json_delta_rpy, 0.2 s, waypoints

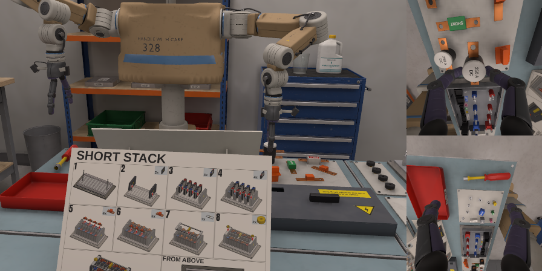R 345 -329 226, -1 0 -100, -100 0 1, 126, tips 0 -74 146, 0 74 147. L 314 390 96, 1 0 -100, 100 -1 1, 37, tips 0 27 145, 0 -27 146. Base. Camera 1538 267 537, -94 -8 -32, -9 100 1

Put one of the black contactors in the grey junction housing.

{"right": {"position": {"x": 0.2, "y": -0.3, "z": -0.1}, "rotation": {"roll": 0.0, "pitch": -0.1, "yaw": -0.1}, "thumb": {"thumb_x": 0.0, "thumb_y": 0.1, "thumb_z": 0.0}, "index": {"index_x": 0.0, "index_y": -0.1, "index_z": 0.0}}, "left": {"position": {"x": 21.8, "y": -97.8, "z": 21.5}, "rotation": {"roll": 0.1, "pitch": 0.2, "yaw": 0.5}, "grip": 0.18, "thumb": {"thumb_x": 0.0, "thumb_y": -31.3, "thumb_z": -13.7}, "index": {"index_x": 0.0, "index_y": 43.6, "index_z": -23.3}}, "base": {"forward": 0.5, "left": 0.0, "turn_left": -0.1}}
